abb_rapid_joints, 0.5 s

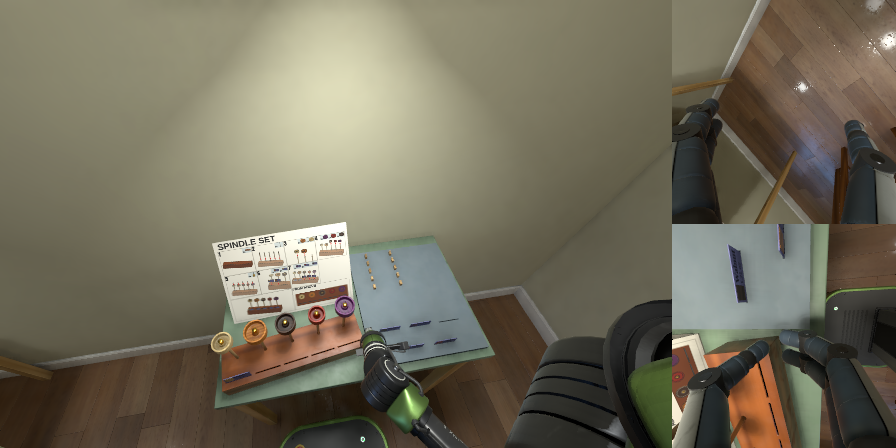R joints -37 -35 126 -40 -55 -135, 320 -153 894, 20 -14 -97, -98 -4 -20, 11, tips 0 -24 145, 12 4 144, -12 4 144. L joints 88 20 67 -13 -96 -49, 112 749 827, 30 29 -91, -71 -57 -42, 126, tips 0 75 145, 12 -74 147, -12 -74 147. Torso joints 713. Base. Head -9 49. Camera 108 -11 1717, 65 -10 -75, -15 -99 0
T_ROB_R: MoveAbsJ [-37.0,-35.3,126.4,-40.4,-55.3,-135.1], vmax, fine, tool0;
T_ROB_R: g_MoveTo 11.5;
T_ROB_R: Set_thumb [0.0,-24.3,145.0];
T_ROB_R: Set_index [11.5,4.2,143.9];
T_ROB_R: Set_middle [-11.5,4.2,143.9];
T_ROB_L: MoveAbsJ [88.4,19.9,67.0,-12.8,-95.7,-48.6], vmax, fine, tool0;
T_ROB_L: g_MoveTo 126.1;
T_ROB_L: Set_thumb [0.0,75.2,145.4];
T_ROB_L: Set_index [11.5,-74.1,146.5];
T_ROB_L: Set_middle [-11.5,-74.1,146.5];
Set_torso [713.1];
Set_base [0.0,0.0,0.0];
Set_head [-8.7,48.7];

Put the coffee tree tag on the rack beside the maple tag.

T_ROB_R: MoveAbsJ [-22.1,-37.6,125.7,-32.5,-44.3,-147.1], vmax, fine, tool0;
T_ROB_R: g_MoveTo 11.7;
T_ROB_R: Set_thumb [0.0,-24.1,145.6];
T_ROB_R: Set_index [11.5,4.3,143.9];
T_ROB_R: Set_middle [-11.5,4.3,143.7];
T_ROB_L: MoveAbsJ [88.4,19.9,67.1,-12.8,-95.7,-48.6], vmax, fine, tool0;
Set_base [0.0,0.1,0.0];
